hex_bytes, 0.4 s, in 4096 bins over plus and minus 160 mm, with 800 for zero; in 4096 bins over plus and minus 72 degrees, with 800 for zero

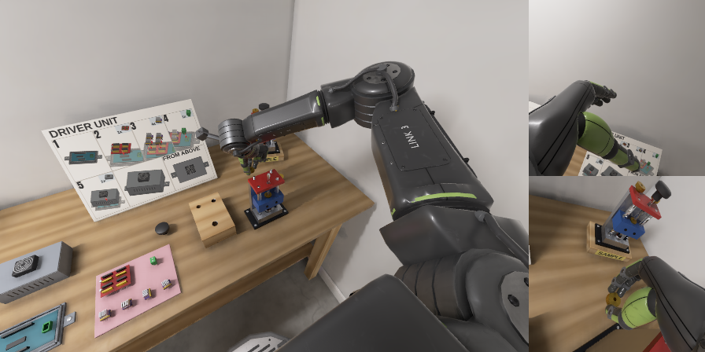R -46 457 490, 1 100 0, 33 -1 94, 17, tips 15 31 124, 24 62 125, 6 63 125, -10 43 55, -22 42 51. L -349 -25 155, 25 41 88, 83 37 -41, 96, tips 15 12 123, 21 -106 124, 4 -106 125, -13 -107 122, -28 -104 102. Base. Head -29 45. Camera 583, 0 71 70, 100 0 0

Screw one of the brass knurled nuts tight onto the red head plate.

5F27424B878F7F2955FA78068217EE7F17E07EB8017EB7F08008008008008008008018037FD800800800000800800800800800800800800800800800800800800800800800800800800
